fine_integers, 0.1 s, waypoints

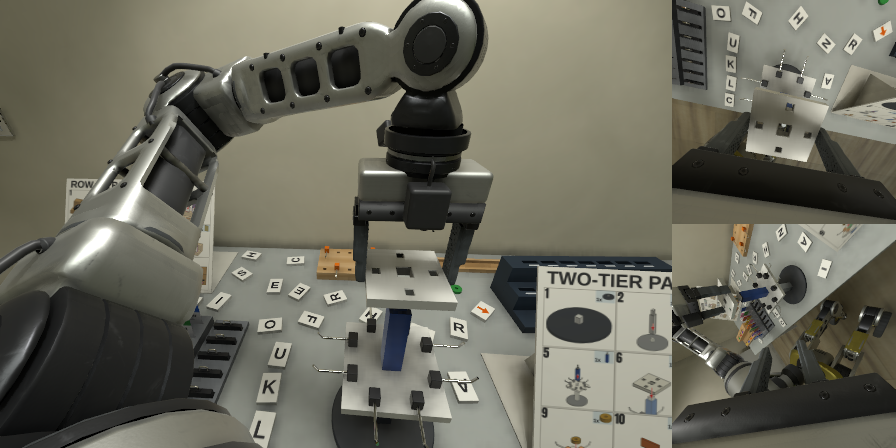R 304 -108 1132, -17 68 -71, 18 -68 -71, 36. L 316 192 1083, 0 0 -100, 71 -71 0, 88. Base. Head 48 29. Camera 101 68 1274, 58 65 -49, 74 -67 0
30385,-10765,113184,-23414,-2983,1194,3589,31635,19225,108288,29008,12001,-19,8761,0,0,0,8395,5070

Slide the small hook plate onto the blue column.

30415,-10737,113164,-23304,-2967,1214,3589,31607,19231,106924,28933,12216,1,7761,-2,3,0,8394,5070
